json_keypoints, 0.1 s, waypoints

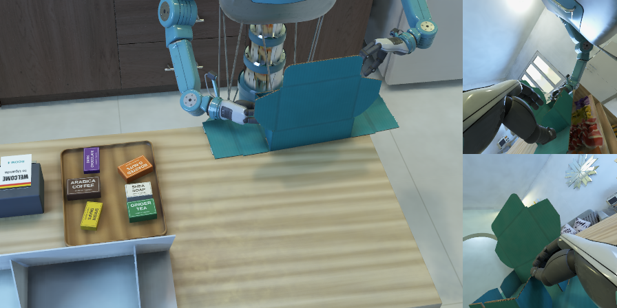R 462 -102 872, -4 100 -8, 95 6 30, 3, tips 18 42 122, 21 58 125, 6 63 125. L 342 208 892, 27 -67 -69, -25 64 -73, 52, tips 15 -13 125, 21 -80 125, 4 -80 125. Base. Camera 1845 -529 2222, -67 16 -73, 18 98 5
{"right": {"points": [466.8, -221.7, 881.0, 451.3, -102.8, 868.1, 473.3, -101.4, 875.0], "thumb": [18.0, 42.2, 122.3], "index": [21.1, 58.1, 124.9], "middle": [5.6, 62.6, 124.6]}, "left": {"points": [308.6, 288.7, 974.4, 332.5, 230.7, 865.9, 350.6, 184.8, 918.4], "thumb": [15.0, -13.3, 124.6], "index": [21.2, -80.0, 125.2], "middle": [4.3, -80.5, 125.4]}, "base": [0.0, 0.0, 0.000]}

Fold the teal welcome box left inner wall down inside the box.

{"right": {"points": [468.2, -223.6, 875.0, 447.9, -105.3, 859.8, 477.5, -103.1, 868.2], "thumb": [14.9, 36.2, 124.0], "index": [21.0, 58.5, 125.3], "middle": [3.7, 63.6, 125.0]}, "left": {"points": [273.2, 293.7, 942.3, 310.2, 240.0, 835.5, 337.8, 201.1, 888.3], "thumb": [15.1, -13.4, 124.6], "index": [21.1, -79.3, 125.6], "middle": [4.4, -80.7, 125.4]}, "base": [0.3, -0.7, 0.000]}
